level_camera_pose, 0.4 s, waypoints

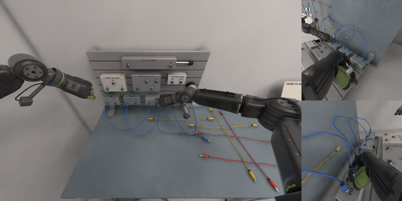R 90 462 501, 5 75 66, -99 12 -6, 3, tips 20 34 106, 19 57 107, 6 45 63, -10 43 56, -22 41 51. L -327 297 411, -29 61 73, -86 -50 7, 13, tips 18 -27 107, 17 -67 108, 6 -44 75, -10 -40 66, -21 -39 60. Base. Head 0 40. Camera 1442, 0 64 76, 100 0 0
R522615375505575566401512494003t500500500i500500500m500500500r500500500l500500500 L418574353471561573414450507013t500500500i500500500m500500500r500500500l500500500 B500500500 E500500

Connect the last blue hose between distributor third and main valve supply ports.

R523616378505575566401512494000t500519489i504483489m500499500 Lt500501500 B500499500
